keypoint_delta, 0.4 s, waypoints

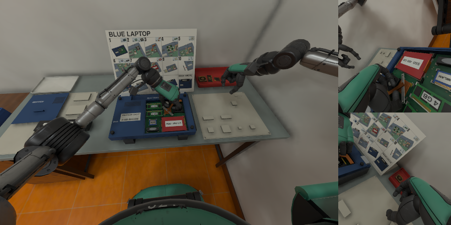R 261 348 396, -1 100 1, -42 -1 91, 21, tips 14 22 124, 15 72 125, 7 44 74, -10 40 66, -22 39 59. L 18 434 348, 15 99 2, -91 13 41, 5, tips 18 -31 106, 19 -59 109, 7 -45 63, -10 -43 56, -22 -42 51. Base. Head -6 46. Camera 452, 1 80 60, 100 -1 0

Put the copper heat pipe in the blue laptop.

R500500500502500496498500505t500501500i500500501m499500501r500499499l500500499 L503495503490500498497500493t500501501i500498499m500500501r500500501l501501500 B500500500
